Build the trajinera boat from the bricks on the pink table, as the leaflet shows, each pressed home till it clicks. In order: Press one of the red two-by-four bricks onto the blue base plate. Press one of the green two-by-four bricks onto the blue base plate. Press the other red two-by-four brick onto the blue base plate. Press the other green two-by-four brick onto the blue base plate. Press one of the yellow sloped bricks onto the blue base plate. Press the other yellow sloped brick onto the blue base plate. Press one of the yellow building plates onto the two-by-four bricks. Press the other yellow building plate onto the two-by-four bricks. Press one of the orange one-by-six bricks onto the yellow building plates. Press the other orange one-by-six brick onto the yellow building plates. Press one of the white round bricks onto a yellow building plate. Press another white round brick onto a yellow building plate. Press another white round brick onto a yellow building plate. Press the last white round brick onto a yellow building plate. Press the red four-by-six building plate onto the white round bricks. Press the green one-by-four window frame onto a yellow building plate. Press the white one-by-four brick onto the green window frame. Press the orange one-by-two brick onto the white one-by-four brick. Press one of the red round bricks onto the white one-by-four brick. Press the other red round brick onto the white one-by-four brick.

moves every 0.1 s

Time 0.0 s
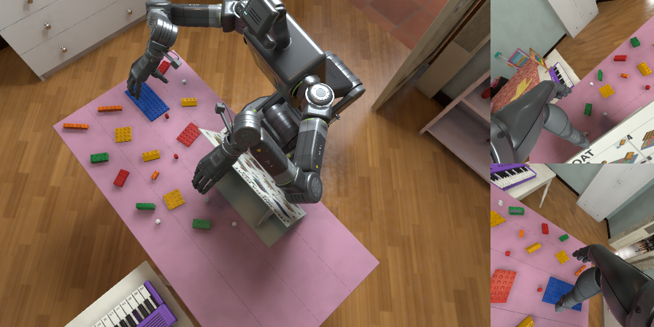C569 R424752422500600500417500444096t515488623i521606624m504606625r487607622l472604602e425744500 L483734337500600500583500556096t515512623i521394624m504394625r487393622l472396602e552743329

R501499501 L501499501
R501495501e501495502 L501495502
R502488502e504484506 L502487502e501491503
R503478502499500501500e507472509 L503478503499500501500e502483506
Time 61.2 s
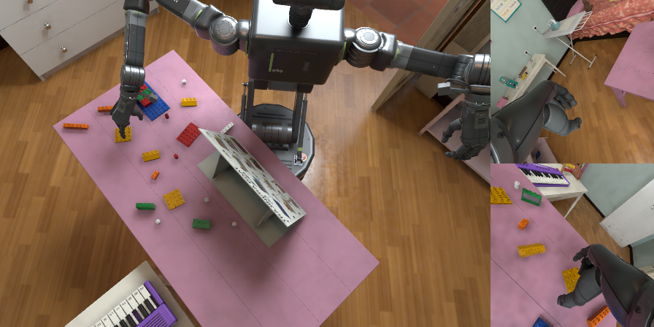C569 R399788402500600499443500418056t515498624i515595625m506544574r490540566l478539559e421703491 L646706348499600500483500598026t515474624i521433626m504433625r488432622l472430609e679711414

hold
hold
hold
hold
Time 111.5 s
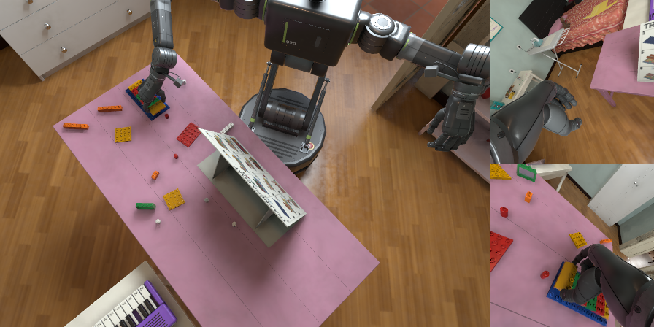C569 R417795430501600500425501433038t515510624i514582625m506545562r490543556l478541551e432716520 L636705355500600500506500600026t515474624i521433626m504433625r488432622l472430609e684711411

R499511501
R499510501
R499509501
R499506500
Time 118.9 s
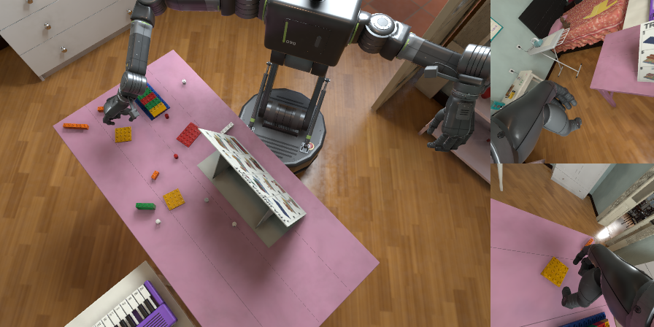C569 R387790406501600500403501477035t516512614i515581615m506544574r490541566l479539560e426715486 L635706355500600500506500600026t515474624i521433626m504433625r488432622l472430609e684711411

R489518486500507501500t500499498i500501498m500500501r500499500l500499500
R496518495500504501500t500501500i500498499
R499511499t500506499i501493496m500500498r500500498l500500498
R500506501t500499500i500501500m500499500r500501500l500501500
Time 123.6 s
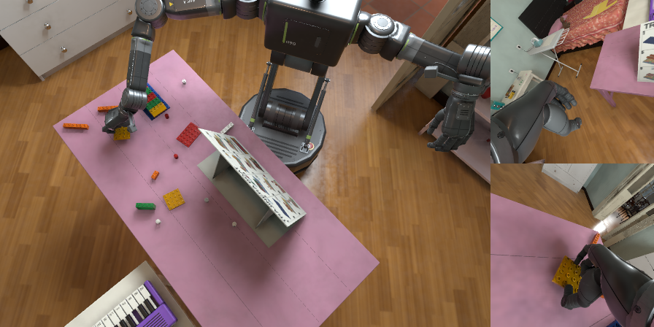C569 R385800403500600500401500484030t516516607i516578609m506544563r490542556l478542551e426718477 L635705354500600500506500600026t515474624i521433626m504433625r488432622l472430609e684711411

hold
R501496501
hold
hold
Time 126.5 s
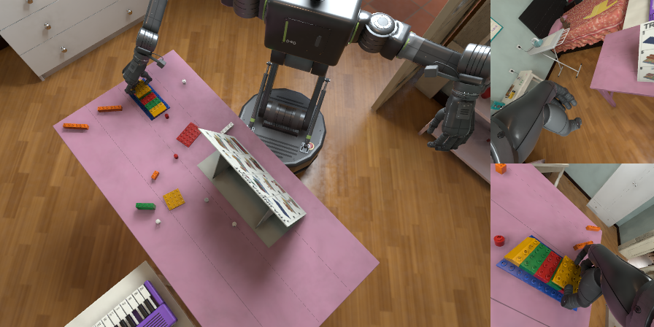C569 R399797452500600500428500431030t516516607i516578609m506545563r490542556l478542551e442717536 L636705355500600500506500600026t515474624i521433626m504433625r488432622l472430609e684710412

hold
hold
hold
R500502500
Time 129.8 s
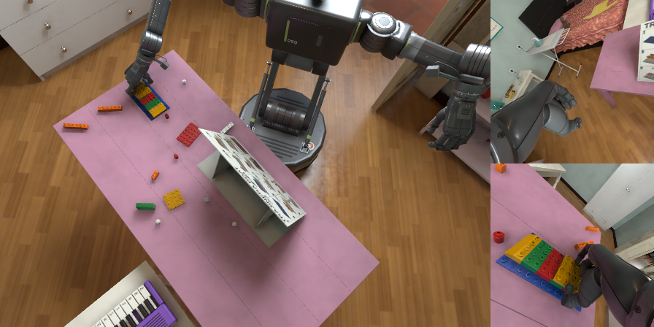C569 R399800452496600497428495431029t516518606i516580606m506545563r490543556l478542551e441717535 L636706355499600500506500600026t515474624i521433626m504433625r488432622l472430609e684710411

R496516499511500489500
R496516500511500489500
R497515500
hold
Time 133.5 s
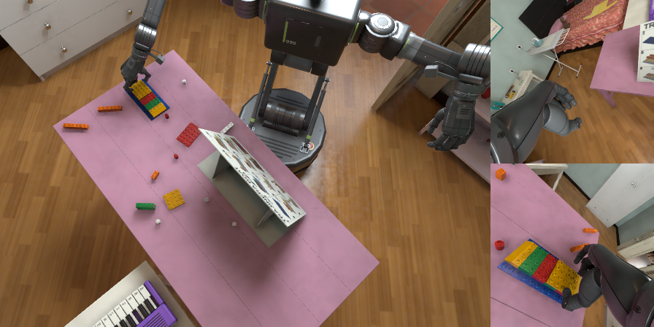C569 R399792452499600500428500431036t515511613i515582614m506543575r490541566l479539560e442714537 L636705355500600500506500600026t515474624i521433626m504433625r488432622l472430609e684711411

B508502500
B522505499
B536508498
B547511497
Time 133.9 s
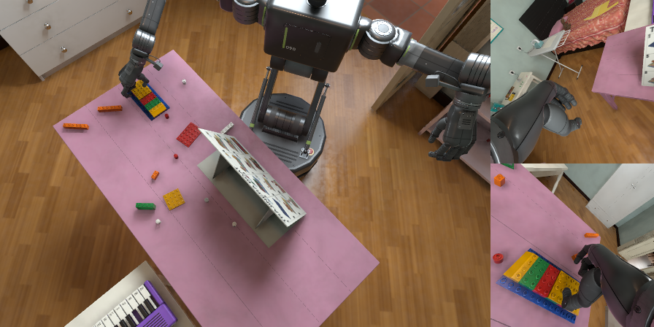C569 R398792442500600500428500431036t515511613i515582614m506543575r490541566l479539560e441714528 L634705344500600500507500600026t515474624i521433626m504433625r488432622l472430609e683711402

B554512497
B556513497
B552512498
B544510498
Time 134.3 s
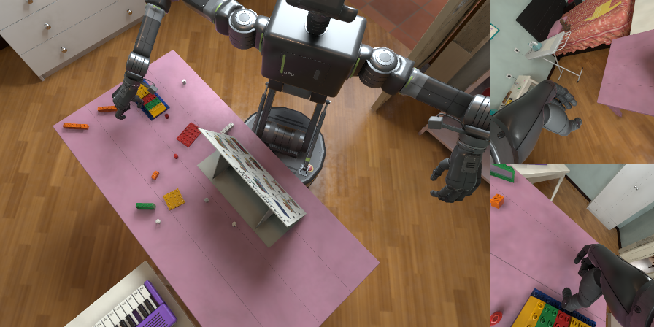C569 R395792418499600500427500432036t515511613i515582614m506543575r490541566l479539560e440714506 L631706318500600501507499600026t515474624i521433626m504433625r488432622l472430609e681711377

B533507498
B519504499
hold
hold
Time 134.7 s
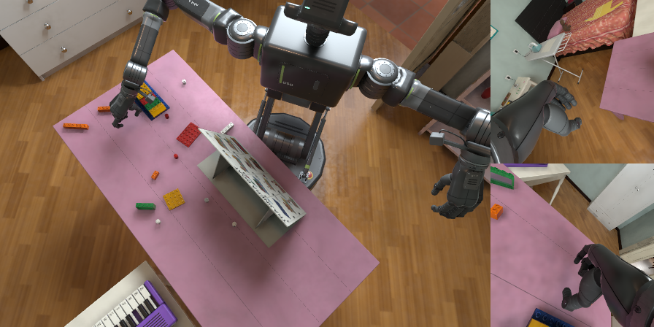C569 R394792411499600500427500432036t515511613i515582614m506543575r490541566l479539560e439714497 L630706311500600501508499600026t515474624i521433626m504433625r488432622l472430609e679710367

hold
hold
hold
hold
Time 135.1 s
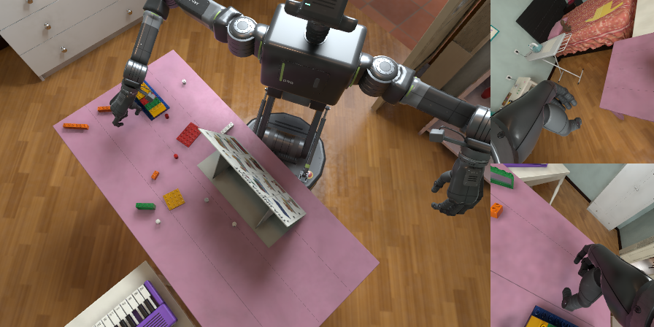C569 R394792412500600500427500432036t515511613i515582614m506543575r490541566l479539560e439714497 L630705311500600500508500600026t515474624i521433626m504433625r488432622l472430609e679711368

hold
hold
R501495495500498500500t500502497i500498497
R502491487500495500500t500502500i500498500m500500499
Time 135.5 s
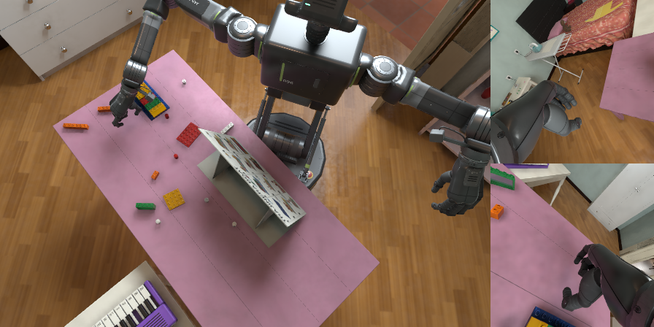C569 R395791411499600500428500431034t515512611i515581612m506543575r490541566l479539560e439714496 L630705312500600500508500600026t515474624i521433626m504433625r488432622l472430609e679711367

R505491472500489500500t500506499i500494499m500500498r500500498l500500498
R508494460500483500500t500501500i500499499m500501500r500499500l501500500
R512497451500479500500t500504499i500496498m500500499r500500499l500500499
R515499449500478500500t501506499i501495498m500500497r500500497l501501498
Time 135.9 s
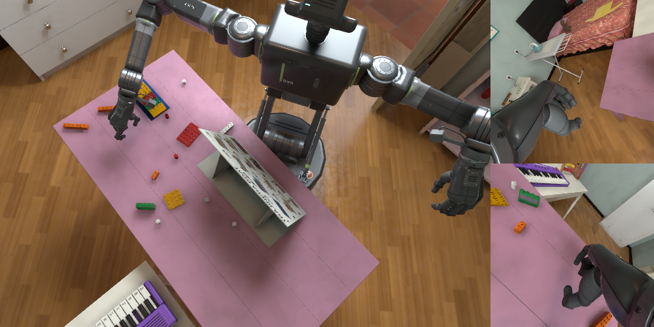C569 R398789395500600500446500416029t515516611i516577611m506543573r490540565l479539559e433713488 L630705312500600500508500600026t515474624i521433626m504433625r488432622l472430609e679711367

R518499447500477500500t500498498i500502499m500500501r500500501l500500501
R521500449500478500500t500498500i500502500m500500501l500500501
R523499450500478500500t500495499i500505500m500500502l500500502
R525499452500477500500i500502500
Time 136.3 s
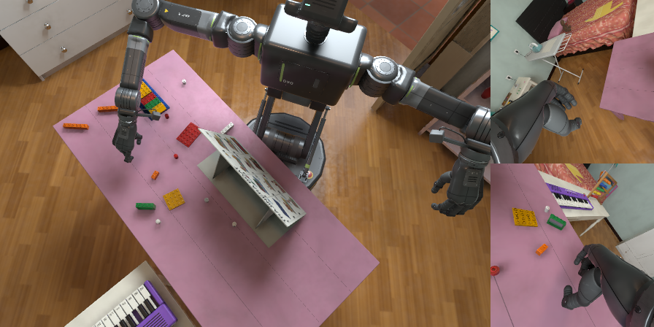C569 R407789375500600500475500403031t515515610i516579610m506543574r490540566l479539559e426715473 L630705311500600500508500600026t515474624i521433626m504433625r488432622l472430609e679711367

R528499453500477500500
R531499454499477500500
R533499456499478500500
R534499458500478500500e495500456
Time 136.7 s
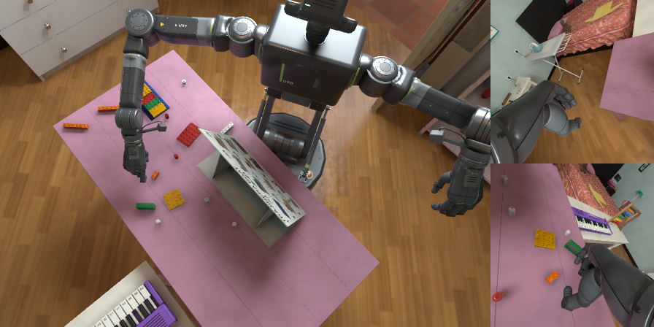C569 R419789357500600500506500400033t516514609i516580610m506543574r490540566l479539560e422717456 L630705311500600500508500600026t515474624i521433626m504433625r488432622l472430609e679711367

R536499460500477500500e497499456
R537499461500477500500e500502456
R537503466500479500500
R536506470500480500500
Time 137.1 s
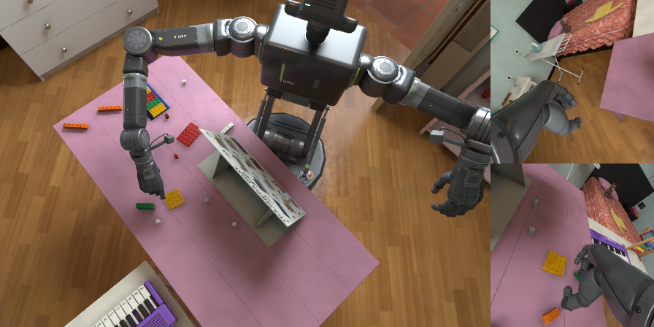C569 R434790342500600500536500407033t516514609i516580610m506543574r490540566l479539560e422718439 L630705311500600500508500600026t515474624i521433626m504433625r488432622l472430609e679710367

R528512479500485500500
R519515486499490500500
R509515493499495500500
R503511498
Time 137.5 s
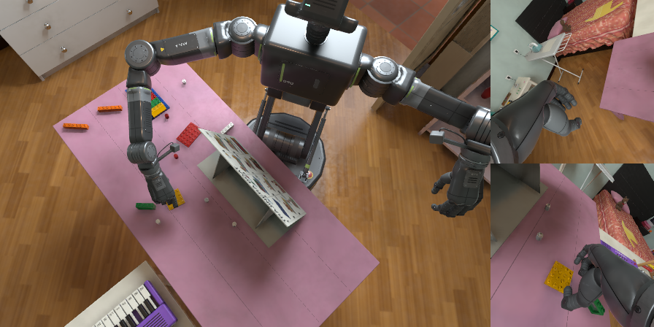C569 R440795336500600500548500412033t516514609i516580610m506543574r490540566l479539560e424722430 L630706311500600500508500600026t515474624i521433626m504433625r488432622l472430609e679710368

R500507501
hold
R500500501
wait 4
R500499502
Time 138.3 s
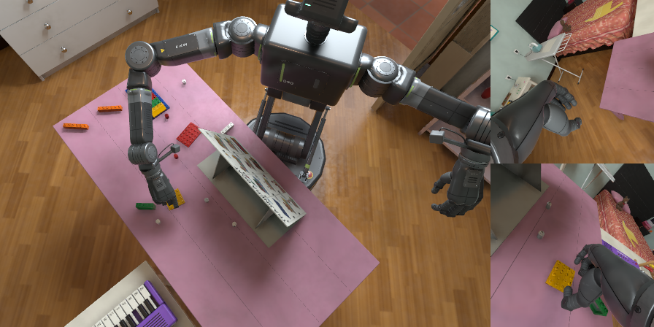C569 R440797336500600500548500412033t516514609i516580610m506543574r490540566l479539560e424722429 L630706311500600500508500600026t515474624i521433626m504433625r488432622l472430609e679710368

hold
R500499502
hold
hold
hold
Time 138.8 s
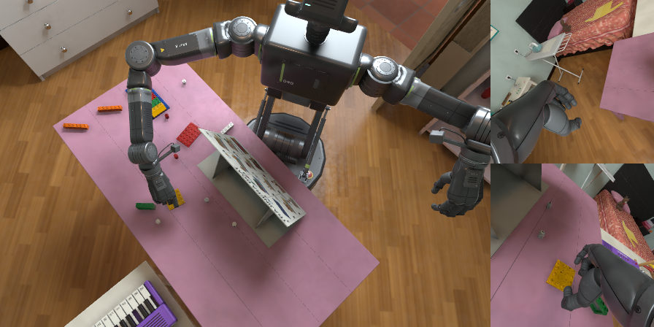C569 R440797337500600500548500412033t516514609i516580610m506543574r490540566l479539560e424722430 L630706311500600500508500600026t515474624i521433626m504433625r488432622l472430609e679710368

R501504500
R501510499500499499500
R502515499
R501516499
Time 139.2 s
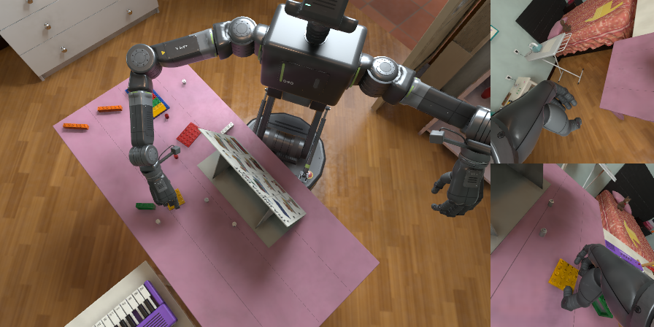C569 R441801336501600500549500413033t516514609i516580610m506543574r490540566l479539560e424724428 L630706311500600500508500600026t515474624i521433626m504433625r488432622l472430609e679710368

R501515500
R500512500e501503495
R500508501
R500505500
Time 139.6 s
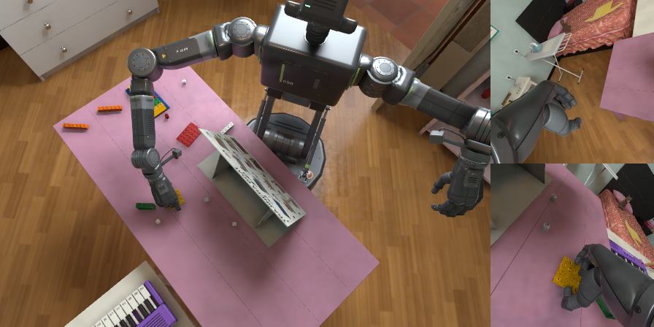C569 R441806336501600500549500413033t516514609i516579610m506543574r490540566l479539560e425726427 L630706311500600500508500600026t515474624i521433626m504433625r488432622l472430609e679711367

hold
R500502501
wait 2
R500503501t501505497i501496497
R500504501
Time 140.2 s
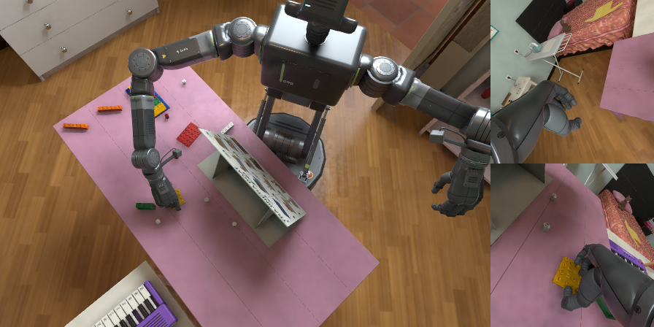C569 R441806336500600500549500413031t516515608i516579609m506543574r490540566l479539560e425726426 L630706311500600500508500600026t515474624i521433626m504433625r488432622l472430609e679711367

R500504501i500501500
R500503501t499500500i500498500
Rt499502501i500495500m500500498r500500498l500500498
R500503501501500500500t500505500i501492499m500500497r500500497
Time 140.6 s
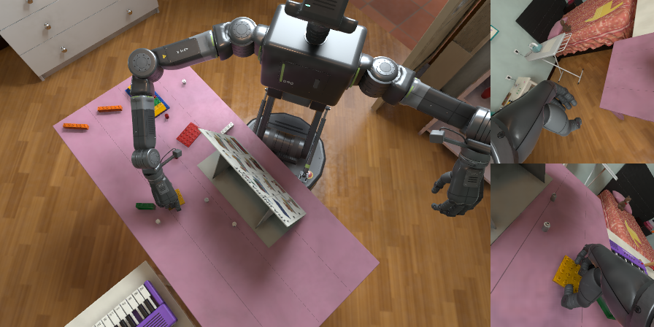C569 R441807336501600499549499413029t516516607i516579608m506543573r490540566l479539559e425727426 L630706311500600500508500600026t515474624i521433626m504433625r488432622l472430609e679711367

Rm500500497l501500497
Rt501507499i501492498m500500497r500500497
Rm500500497r500500497l501501498
Rm500500497r500500497l500500498
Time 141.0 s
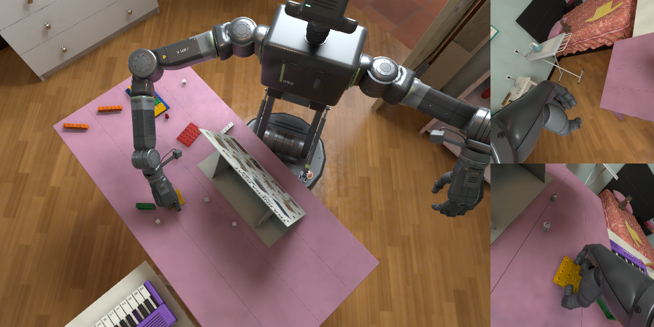C569 R441807336500600500549500413029t516516607i516578608m506543568r490540561l479540555e425727426 L630706311500600500508500600026t515474624i521433626m504433625r488432622l472430609e679711367

hold
Rm500500497r500500497l500500498
R499502501
R499500501m500500497r500501498l500501498
R499497501
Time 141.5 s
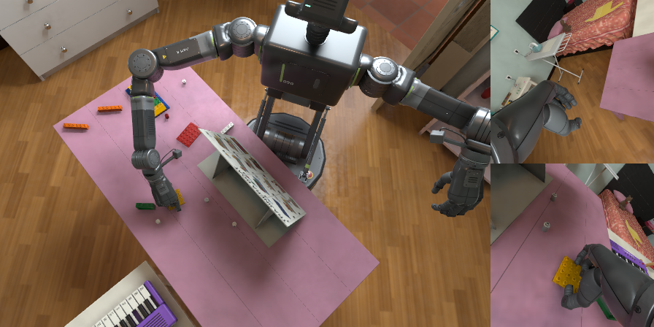C569 R441807336500600500549500413029t516516607i516578608m506544565r491540558l479540553e425727426 L630706311500600500508500600026t515474624i521433626m504433625r488432622l472430609e679711367

R500494502
R500489501m500501498r499501499l500501499
R500483501
R500475500
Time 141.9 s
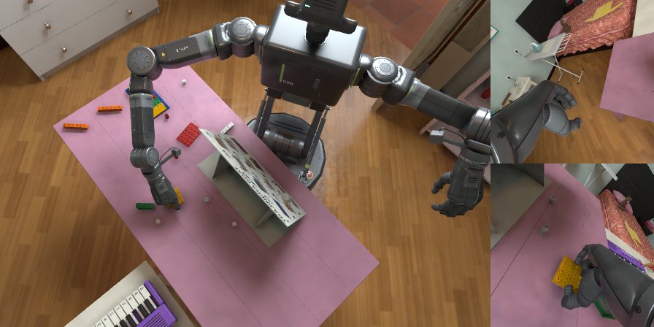C569 R441802336500600500549500413030t516516608i516578608m506544563r490541557l478541552e425725427 L630706311500600500508500600026t515474624i521433626m504433625r488432622l472430609e679711367

R500477501t500508498m500501500r500501499l500501499
R500486501
hold
hold
hold
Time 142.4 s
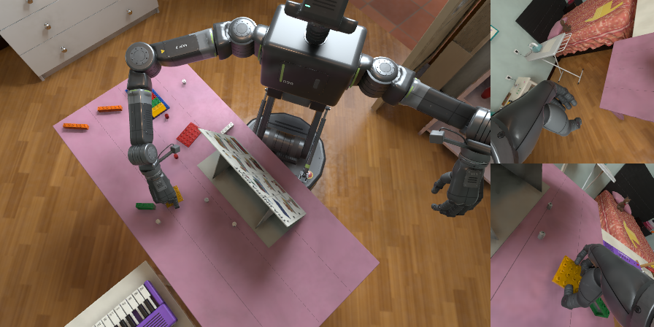C569 R441797336500600500549500413030t516517608i516578608m506545563r490542556l478542551e424723429 L630706311500600500508500600026t515474624i521433626m504433625r488432622l472430609e679711367

hold
Re501507502
Re501513504
Re502518505
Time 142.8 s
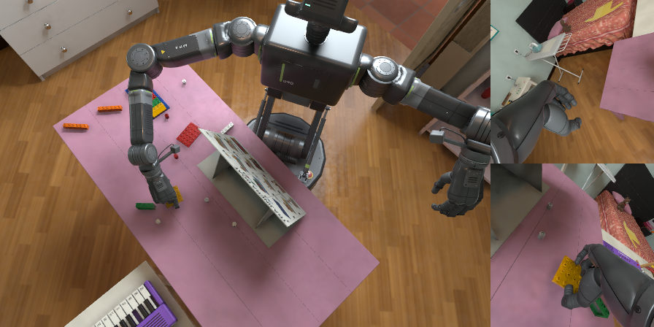C569 R441797336500600500549500413030t516517608i516578608m506545563r490542556l478542551e424725429 L630706311500600500508500600026t515474624i521433626m504433625r488432622l472430609e679710367

Re502517505
R500499500e502516504
Re503517503
Re504519504
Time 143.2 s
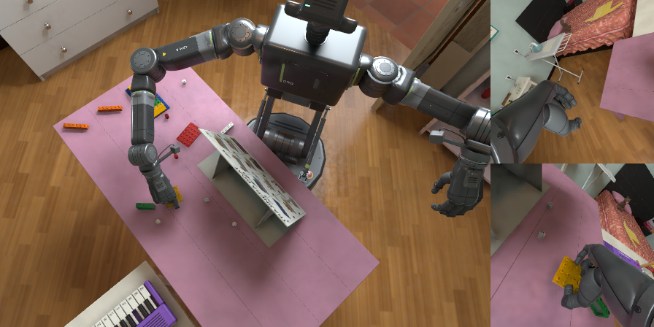C569 R441797336500600500549500413030t516517608i516578608m506545563r490542556l478542551e425732431 L630706311500600500508500600026t515474624i521433626m504433625r488432622l472430609e679711367

Re504517503
Re504517503
hold
hold
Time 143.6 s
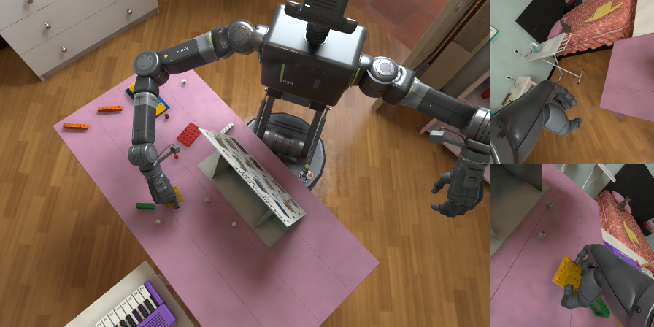C569 R441797336500600500549500413030t516517608i516578608m506545563r490542556l478542551e427738432 L630706311500600500508500600026t515474624i521433626m504433625r488432622l472430609e679711367

hold
R498492503
R495485506500502500500
R485481516500507500500
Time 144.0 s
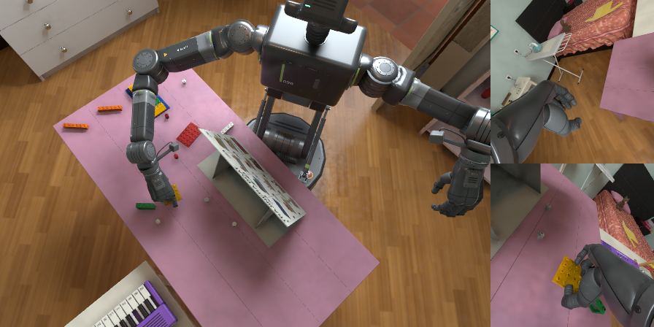C569 R440794338500600500547500412030t516517608i516578608m506545563r490542556l478542551e426737433 L630706311500600500508500600026t515474624i521433626m504433625r488432622l472430609e679711367

R476482527500511500500
R469487537500514500500
R467492542500516500500
R467496546500517500500
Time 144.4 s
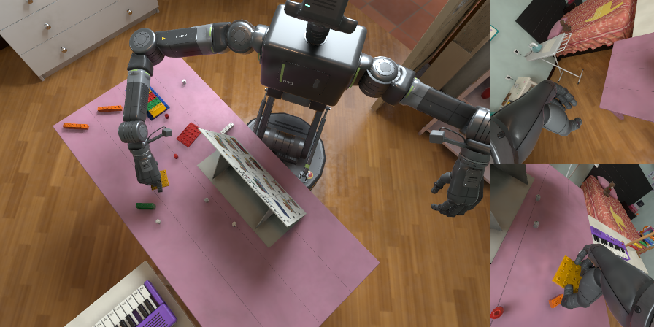C569 R427790352500600500528500404030t516517608i516578608m506545563r490542556l478542551e423730448 L630705311500600500508500600026t515474624i521433626m504433625r488432622l472430609e679711367

R469498547500517500500
R472499548500517500500
R475499548500518500500
R477499550500518500500
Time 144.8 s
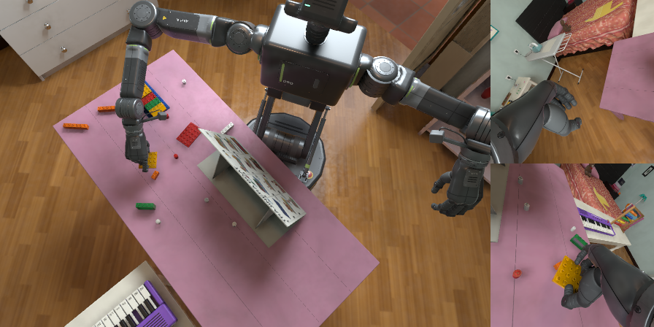C569 R416789371500600500504500400030t516517608i516578608m506545563r490542556l478542551e424718466 L630705311500600500508500600026t515474624i521433626m504433625r488432622l472430609e679711367

R479499551500518500500
R482500552500518500500
R485500553501518500500
R488499553501518500500
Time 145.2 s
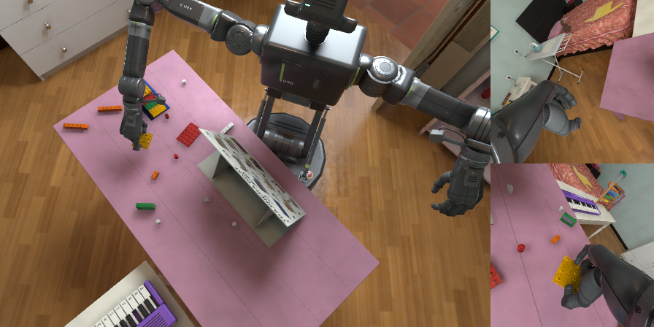C569 R409789392500600500479500402030t516517608i516578608m506545563r490542556l478542551e429702479 L630705311500600500508500600026t515474624i521433626m504433625r488432622l472430609e679711367

R490499554501519500500e519466524
R493499554500519500500e521471525
R496500554500520500500e523481529
R499499555500520500500e528492537
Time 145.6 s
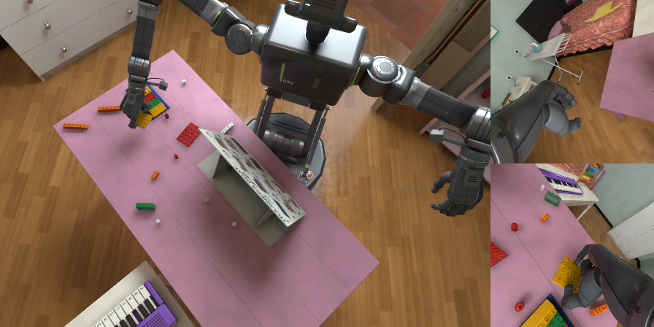C569 R407789414500600500454500411030t516517608i516578608m506545563r490542556l478542551e438691489 L630705311500600500508500600026t515474624i521433626m504433625r488432622l472430609e679711367

R502500554500520500500
R505501551500520499500
R508504547501519499500
R507508536501515500500
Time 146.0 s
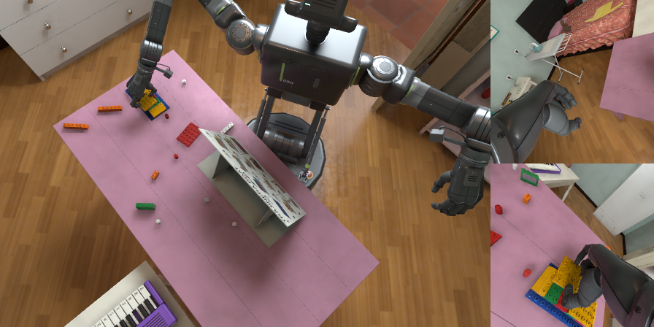C569 R409790434500600500432500426030t516517608i516578608m506545563r490542556l478542551e451693505 L630705312500600500508500600026t515474624i521433626m504433625r488432622l472430609e679711367

R506512525501510500500
R503514513
R501512504
R500507499
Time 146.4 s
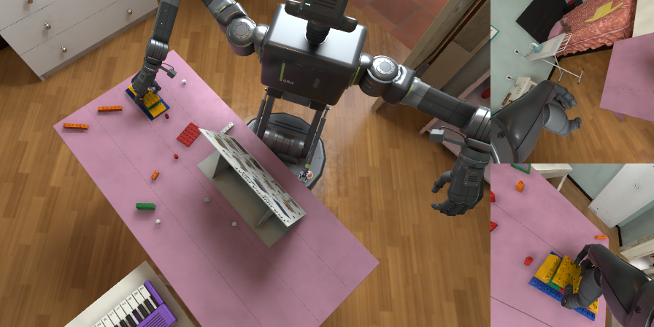C569 R410795439500600500428500431030t516517608i516578608m506545563r490542556l478542551e455698511 L630705312500600500508500600026t515474624i521433626m504433625r488432622l472430609e679711367

R500503499500501500500
hold
hold
hold
hold
